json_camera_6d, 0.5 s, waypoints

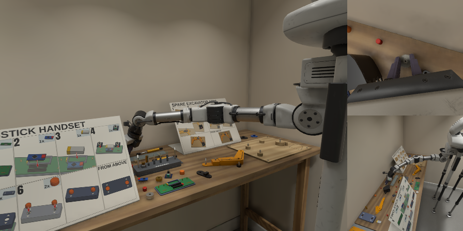R -250 200 1024, -40 82 40, 53 -15 84, 25. Base. Camera 379, -3 -99 -17
{"arm": {"position": [-0.250, 0.200, 1.024], "rotation": [-0.750, -0.547, 0.372, 0.526, -0.152, 0.837], "gripper": 0.025}, "base": [0.000, 0.000, 0.000]}

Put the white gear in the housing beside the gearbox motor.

{"arm": {"position": [-0.250, 0.202, 1.025], "rotation": [-0.751, -0.546, 0.371, 0.525, -0.153, 0.838], "gripper": 0.000}, "base": [0.000, -0.001, 0.000]}
